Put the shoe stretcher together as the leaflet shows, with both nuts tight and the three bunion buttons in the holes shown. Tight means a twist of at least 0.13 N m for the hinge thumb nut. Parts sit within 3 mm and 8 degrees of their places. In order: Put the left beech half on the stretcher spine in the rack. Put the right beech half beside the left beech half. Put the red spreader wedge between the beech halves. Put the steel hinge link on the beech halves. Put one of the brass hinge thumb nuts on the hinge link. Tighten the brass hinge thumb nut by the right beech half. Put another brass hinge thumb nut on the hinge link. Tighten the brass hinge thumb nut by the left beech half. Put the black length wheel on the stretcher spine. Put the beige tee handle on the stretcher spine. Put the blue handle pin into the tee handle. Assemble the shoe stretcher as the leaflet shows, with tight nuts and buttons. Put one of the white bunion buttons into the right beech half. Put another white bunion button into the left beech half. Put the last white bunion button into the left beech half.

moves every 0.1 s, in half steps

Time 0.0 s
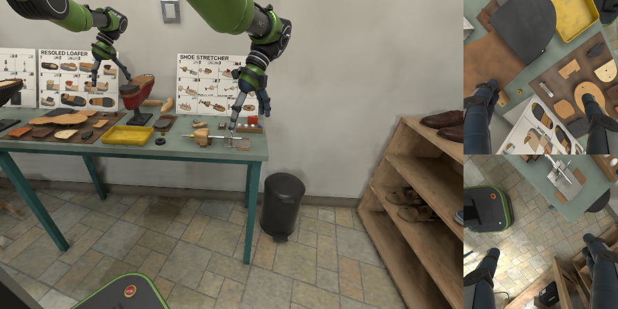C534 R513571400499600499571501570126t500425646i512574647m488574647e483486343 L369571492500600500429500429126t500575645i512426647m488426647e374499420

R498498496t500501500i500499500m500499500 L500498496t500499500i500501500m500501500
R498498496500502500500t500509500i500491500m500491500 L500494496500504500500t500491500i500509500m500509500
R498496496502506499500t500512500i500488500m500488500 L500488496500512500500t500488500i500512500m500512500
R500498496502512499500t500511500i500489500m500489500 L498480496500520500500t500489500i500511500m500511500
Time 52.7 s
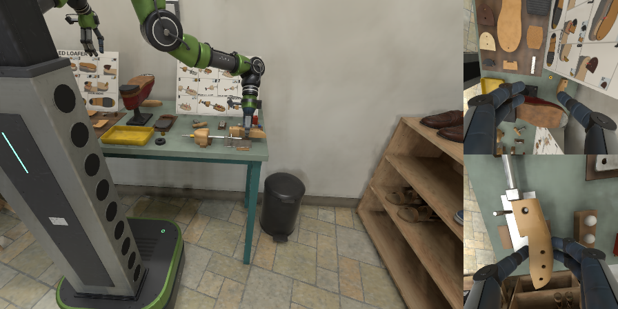C534 R517607446499600501508499600029t500477644i512522646m488524646e449517425 L352544509500600500501500600050t500534645i512467647m488467647e321518417

R497508499
R497508499
R499508498
R499510498
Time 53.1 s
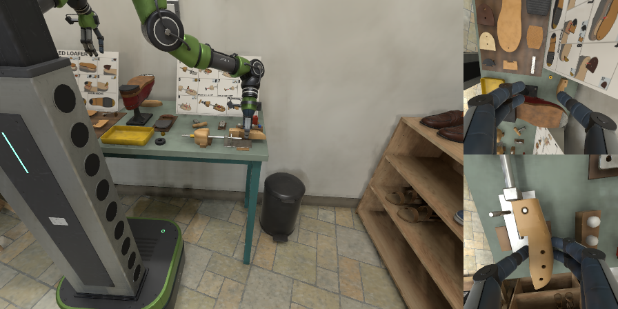C534 R517609446499600501508499600029t500477644i512522646m488524646e450516425 L352544509500600500501500600050t500534645i512467647m488467647e321518417

R497510499
R497508499
R497508499
R499508498
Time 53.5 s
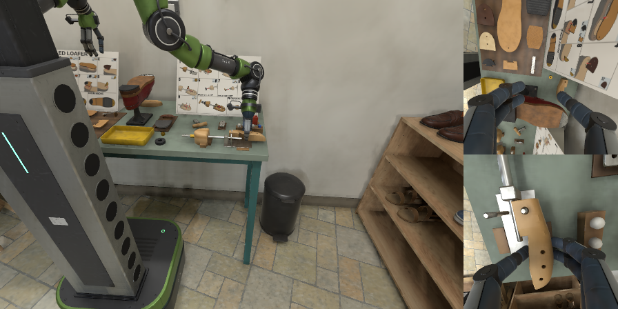C534 R516611446499600501508499600029t500477644i512522646m488524646e451516426 L352544509500600500501500600050t500534645i512467647m488467647e321518417

R499508498
R498506496t500523491i500477491
R497504497
R497502497
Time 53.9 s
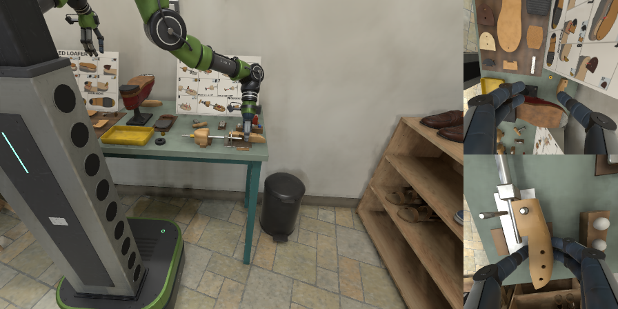C534 R516612446499600502508499600029t500477644i512522646m488524646e451516426 L352544509500600500501500600050t500534645i512467647m488467647e321518417

R498502496
R498504496
hold
R499504498
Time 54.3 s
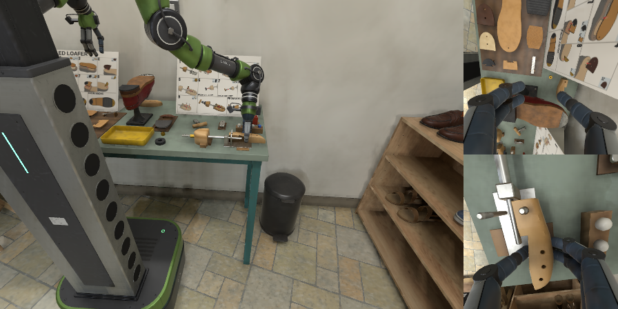C534 R516613446499600502508499600029t500477644i512522646m488524646e452516426 L352544509500600500501500600050t500534645i512467647m488467647e321518417

hold
R499498498
hold
hold
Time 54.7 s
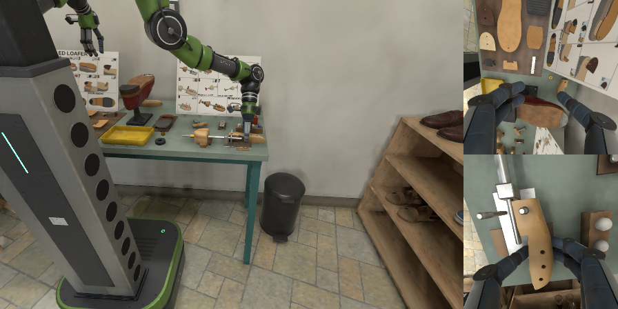C534 R516613446499600501508499600029t500477644i512522646m488524646e452516426 L352544509500600500501500600050t500534645i512467647m488467647e321518417

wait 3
Rt500521492i500480492m500478492
Rt500510497i500491497m500490497
Rt500499500i500501500m500501500
Rt500498500i500502500m500502500
Rt500497500i500503500m500503500
Rt500497500i500503500m500503500
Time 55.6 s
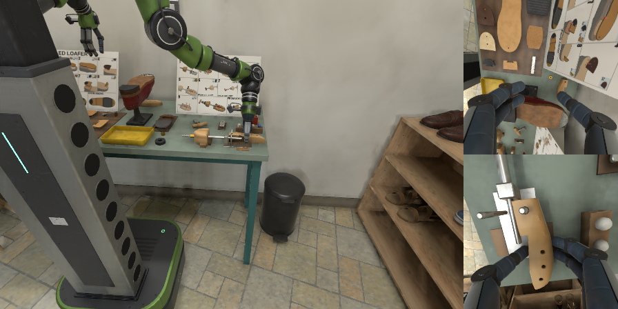C534 R517613446499600501508499600036t500474644i512526646m488527646e452516426 L352544509500600500501500600050t500534645i512467647m488467647e321518417

hold
Ri500502500m500501500
Rt500498500i500502500
Rt500498501m500501500
hold
R497490499
R497478499t500499500i500501500
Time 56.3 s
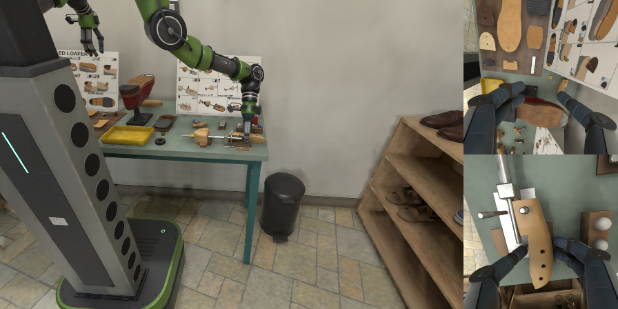C534 R517612446499600502508499600041t500470645i512528646m488529646e452516426 L352544509500600500501500600050t500534645i512467647m488467647e321518417

R497462499
R497450499
R502440499499494498500
R506436499497486499500
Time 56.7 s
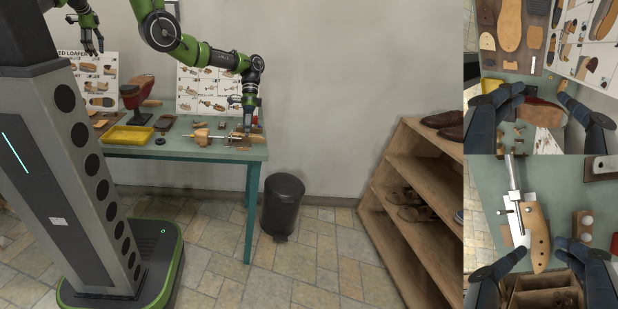C534 R517603446499600501506499600042t500470645i512529646m488529646e448517424 L352544509500600500501500600050t500534645i512467647m488467647e321518417

R520438500497474499500
R538444500497466499500
R554454502497462499500
R563460502497464499500
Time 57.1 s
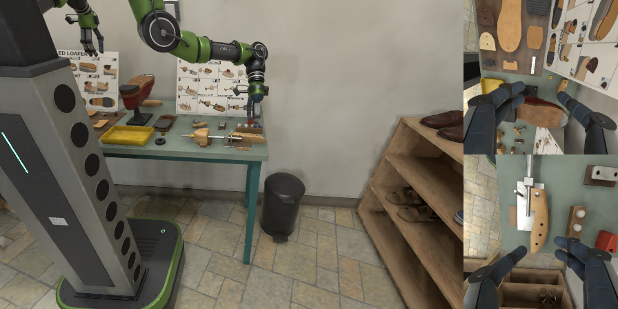C534 R524594447499600499485500599042t500470645i512529646m488529646e447517424 L352544509500600500501500600050t500534645i512467647m488467647e321518417

R565466503499462498500
R563468502499462498500
R563470502499460498500
R560470501499460498500
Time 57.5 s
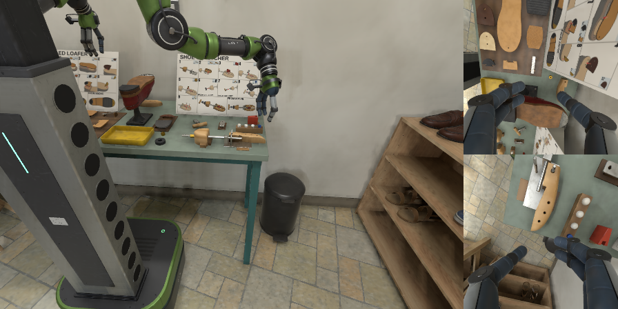C534 R536588447500600499462501593042t500470645i512529646m488529646e453516426 L352544509500600500501500600050t500534645i512467647m488467647e321518417

R560472501499460498500
R557472500499458498500
R557472500500458500500
R557472500502460499500
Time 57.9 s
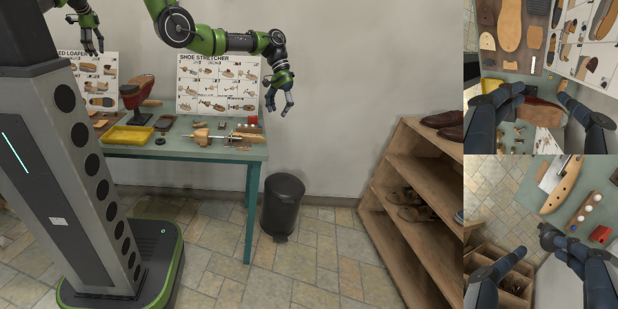C534 R547583448500600498440501580042t500470645i512529646m488529646e458514427 L352544509500600500501500600050t500534645i512467647m488467647e321518417

R557474500502460499500
R557474500501460497500
R556478498499458498500
R558480497499458498500
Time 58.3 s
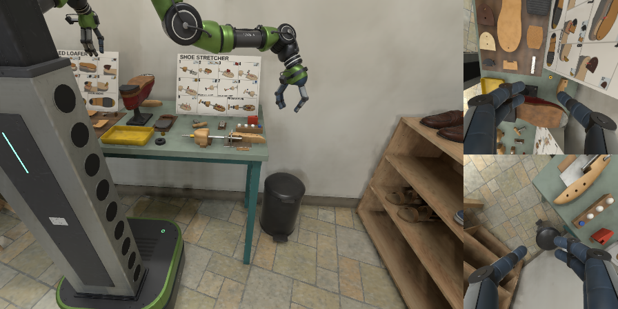C534 R558579448501600499421501562042t500470645i512529646m488529646e463513428 L352544509500600500501500600050t500534645i512467647m488467647e321518417

R554484497500462500500
R552486498502466499500
R544490499502470499500
R536494497501476497500
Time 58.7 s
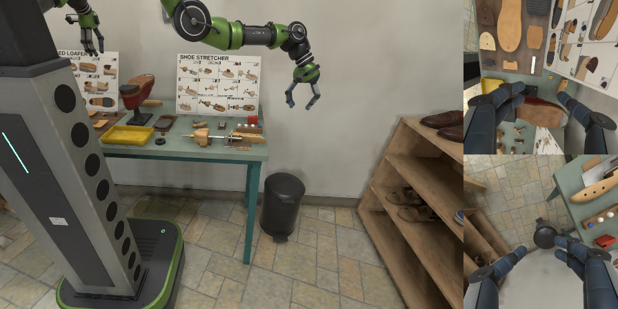C534 R567578448500600499410501544042t500470645i512529646m488529646e469510429 L352544509500600500501500600050t500534645i512467647m488467647e321518417

R522496496501484497500
hold
hold
hold
R497498497500500500500 L504504505t500499501i500502500m500502500
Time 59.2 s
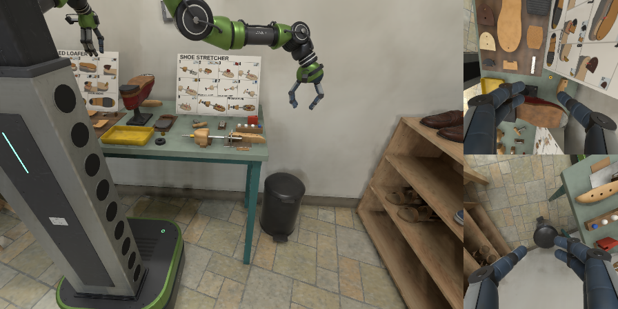C534 R570577448501600499408502539042t500470645i512529646m488529646e471509428 L352544509500600500501500600050t500534645i512467647m488467647e321518417

L510508511t500498500i500503499m500503499
L518514520498502501500t500491499i500508499m500508499
L523520527499504503500t500497500i500502500m500502500
L528524531497504503500t500492498i500506499m500506499
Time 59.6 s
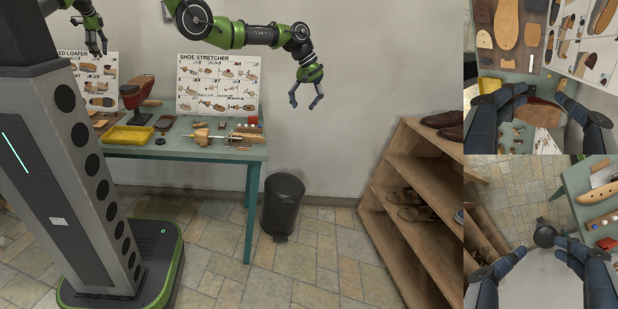C534 R570578448501600499408501539042t500470645i512529646m488529646e471509428 L355547513499600499502501600040t500529645i512472646m488472646e322518421

L531526534497504503500t500503500i500497500m500497500
L532526536497504503500
L530528537497504503500t500504501
L528530538497504503500t500502501
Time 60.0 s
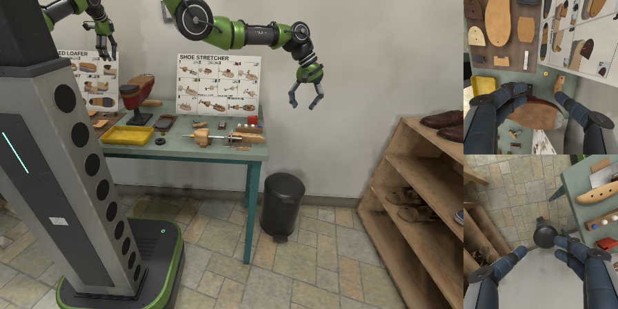C534 R570578448501600499408501539042t500470645i512529646m488529646e471509428 L361552520496600497505503600044t500531645i512470646m488470646e326518428

L528534538497506503500
L526536537497508503500
L521536536496508506500
L516534530492508512500
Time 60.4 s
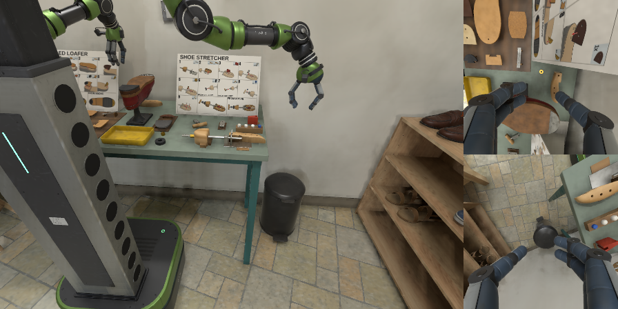C534 R570578448501600499408501539042t500470645i512529646m488529646e471509428 L366558526493600495509506599045t500532646i512470646m488470646e330517436

L514532525491508518500
L512532521490510520500
L509534520490512522500
L510538522490514520500
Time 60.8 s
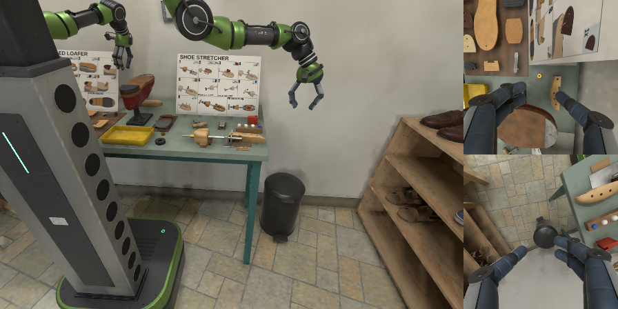C534 R570578448501600499408501539042t500470645i512529646m488529646e471509428 L368565531481597489513514598045t500532646i512470646m488470646e335515444

L508544523489514518500
L511548524491512513500
L511552524494512507500
L511552524
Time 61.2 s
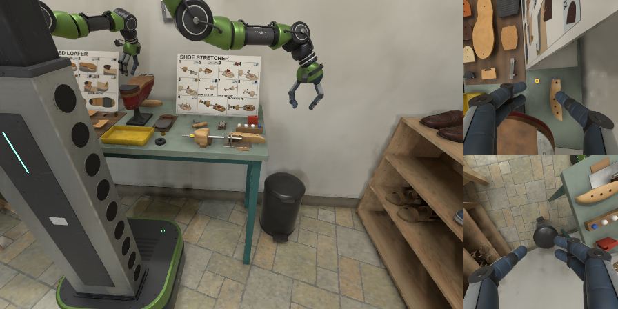C534 R570578448501600499408501539042t500470645i512529646m488529646e471509428 L370573536470594485520522596045t500532646i512469646m488469646e340511452

L510552522500508500500
L508548518
L506546513501506497500
L502536510
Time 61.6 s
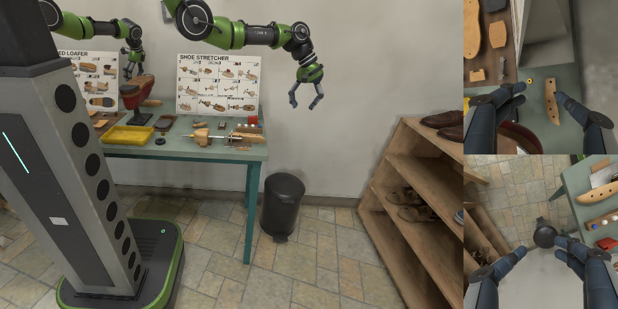C534 R570578448501600499408501539042t500470645i512529646m488529646e471509428 L372583539470594485523522595045t500532646i512469646m488469646e343509457

L499528507
L500516504
L498506501500500500500
hold
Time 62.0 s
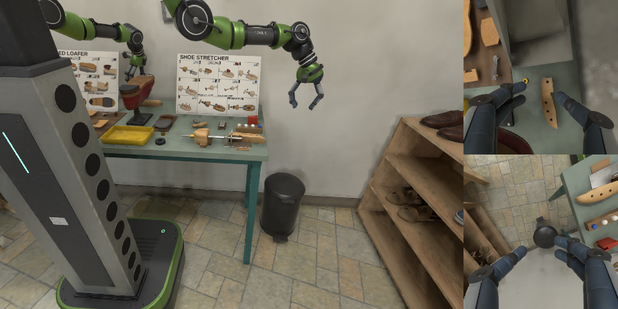C534 R570578448501600499408501539042t500470645i512529646m488529646e471509428 L373587541470594486524522594045t500532646i512469646m488469646e344508459

hold
hold
hold
hold
L497500499
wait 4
L499502498
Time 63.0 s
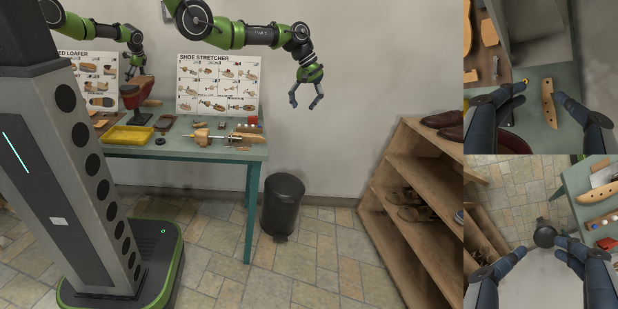C534 R570578448501600499408501539042t500470645i512529646m488529646e471509428 L372587541470594486524522594045t500532646i512469646m488469646e344508459

L500506500499500498500
L501510502
L501510502
L501512502501500497500
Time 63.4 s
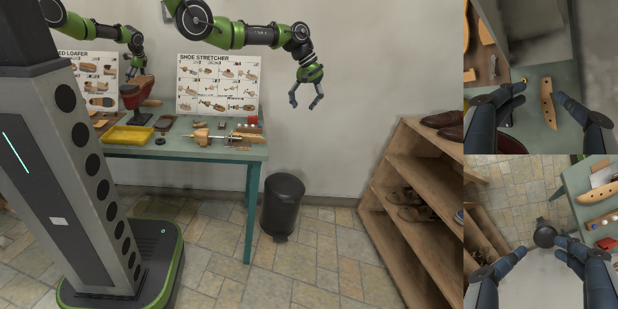C534 R570578448501600499408501539042t500470645i512529646m488529646e471509428 L373589541470594485524523594045t500532646i512469646m488469646e344507460

L501512502500500496500
L499512503
L498512501498498496500
L497512499
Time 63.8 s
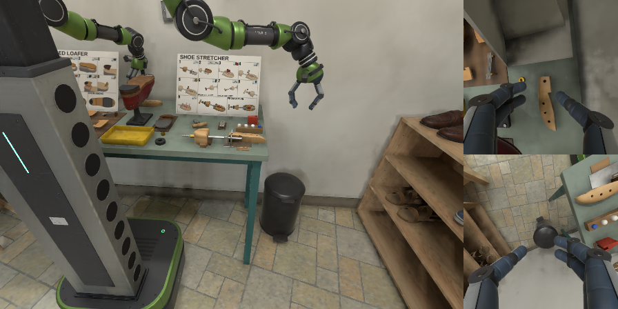C534 R570578448501600499408501539042t500470645i512529646m488529646e471509428 L373591542473595484524523594045t500532646i512469646m488469646e345506462

L497512499498498496500
L498512501
L496512502500500496500
L496510502500500496500
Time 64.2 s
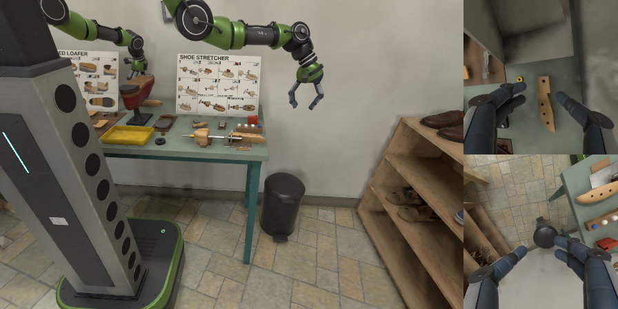C534 R570578448501600499408501539042t500470645i512529646m488529646e471509428 L373594542475595484524523594045t500532646i512469646m488469646e345505463

L497510499499498494500
L498512496
L498512496499498494500
L498512496499498494500
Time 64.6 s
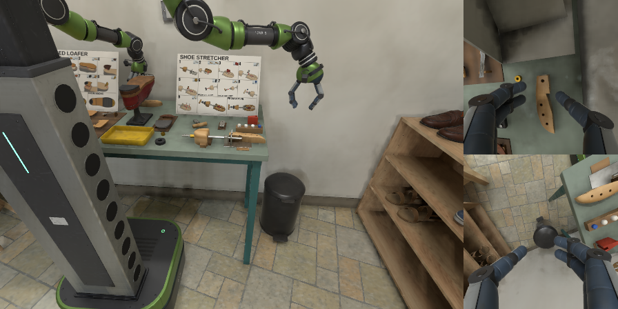C534 R570578448501600499408501539042t500470645i512529646m488529646e471509428 L373596542478596483524522594045t500532646i512469646m488469646e345505464

L497512497498498492500
L498512496498498492500
L499512498498498492500
L498512496498496492500
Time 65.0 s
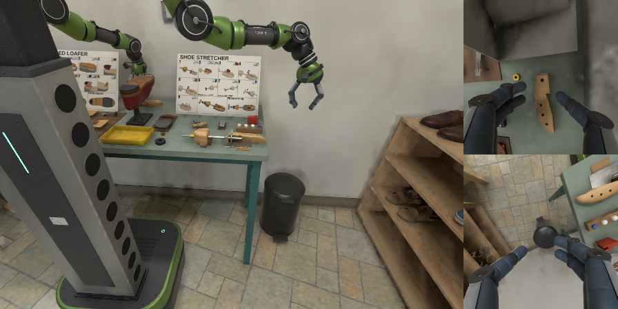C534 R570578448501600499408501539042t500470645i512529646m488529646e471509428 L373599542483597481524523594045t500532646i512469646m488469646e344505465

L498512496500496491500
L498510496499496489500
L500512496499496489500
L500512496499496489500
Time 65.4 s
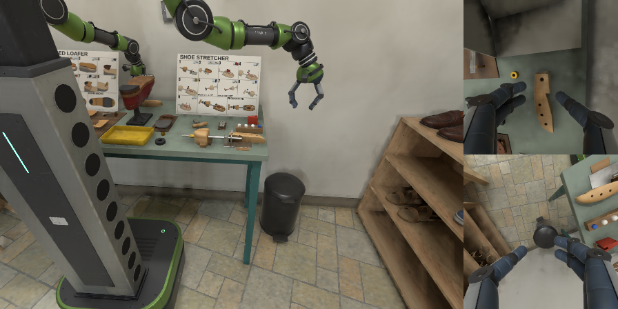C534 R570578448501600499408501539042t500470645i512529646m488529646e471509428 L374601542489597480523522595045t500532646i512469646m488469646e343505465

L500512496499496489500
L500512496499496489500
L500512496499496489500
L500512496500494491500
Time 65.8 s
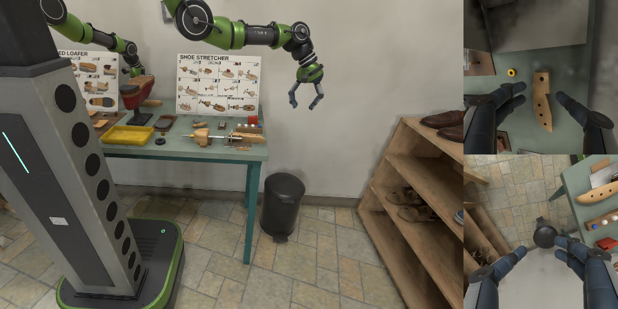C534 R570578448501600499408501539042t500470645i512529646m488529646e471509428 L374603541496598480522521595045t500532646i512469646m488469646e342505466

L502512495502494490500
L502512495502494490500
L502512495502496490500
L502510495502494490500
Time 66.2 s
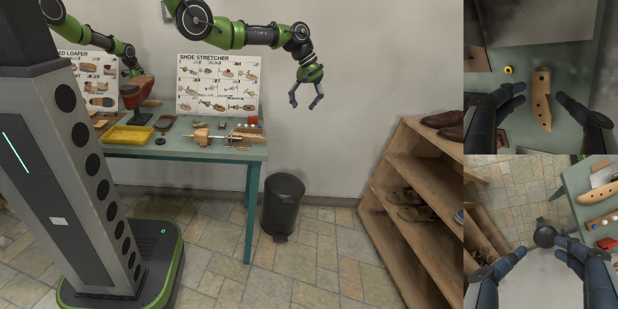C534 R570578448501600499408501539042t500470645i512529646m488529646e471509428 L375606541502598480519519596045t500532646i512469646m488469646e341505465

L505510496502494490500
L505510496503494492500
L505508496503494492500
L505508496505494491500
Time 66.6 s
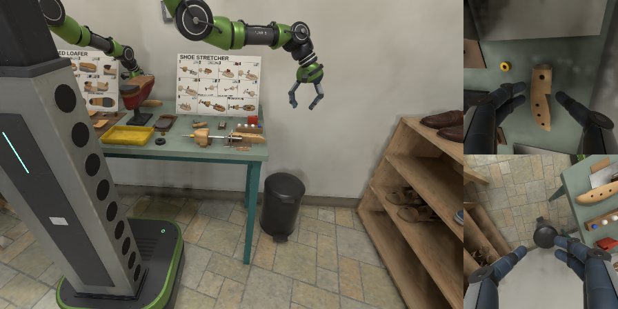C534 R570578448501600499408501539042t500470645i512529646m488529646e471509428 L376608540508598482516516597045t500532646i512469646m488469646e340506465

L506508495505494491500
L506508493505494491500
L506508493506492493500
L506508493506492493500
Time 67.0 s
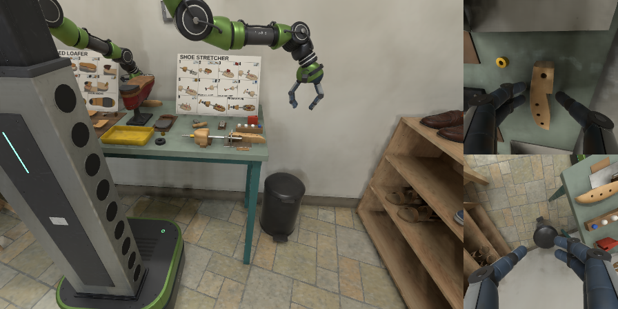C534 R570578448501600499408501539042t500470645i512529646m488529646e471509428 L378610539513598486513513598045t500532646i512469646m488469646e340507463

L506508495507492492500
L506508495507494490500
L506508495507494490500
L506508495506494493500
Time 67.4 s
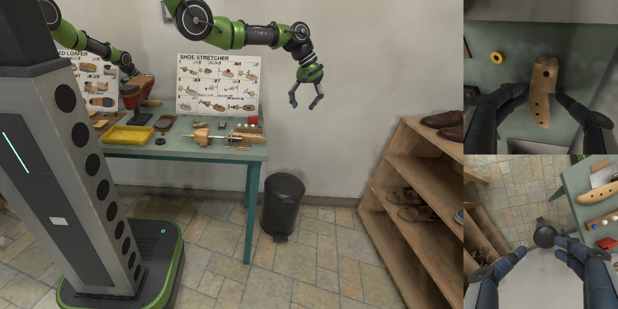C534 R570578448501600499408501539042t500470645i512529646m488529646e471509428 L379611539519598490509508599045t500532646i512469646m488469646e339508461

L506508493506492493500
L506506495506494493500
hold
L501500497
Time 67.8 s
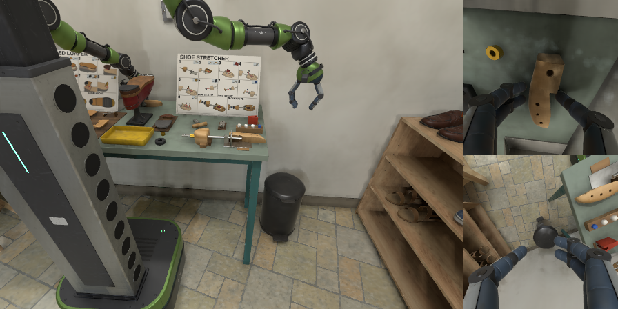C534 R570578448501600499408501539042t500470645i512529646m488529646e471509428 L381613539523597493506505600045t500532646i512469646m488469646e339509459

hold
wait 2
L497500499500498500500t500495500i500504501m500504501
L497502499
Lt500495500i500504500m500504500
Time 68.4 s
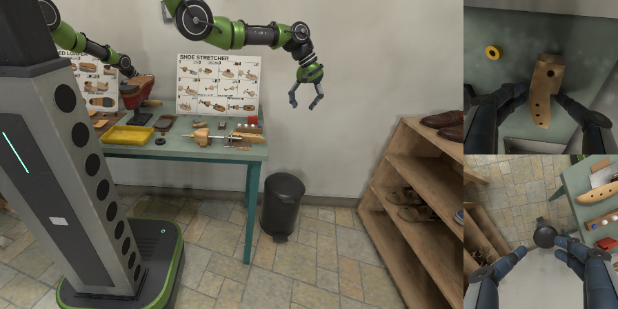C534 R570578448501600499408501539042t500470645i512529646m488529646e471509428 L381613539523597494506505600040t500528646i512472647m488472647e339509459

Lt500495500i500506500m500506500
Lt500495500i500506500m500506500
Lt500495500m500502500
Lt500495500i500505500m500499500
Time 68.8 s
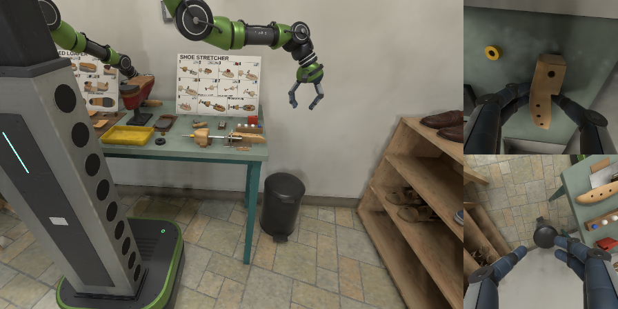C534 R570578448501600499408501539042t500470645i512529646m488529646e471509428 L381613539523597494506505600031t500524646i512477647m488476647e339509459

Lt500499500i500501500m500502500
Lt500489496i500509497m500511497
Lt500479491i500517494m500520494
Lt500472486i500523490m500525490
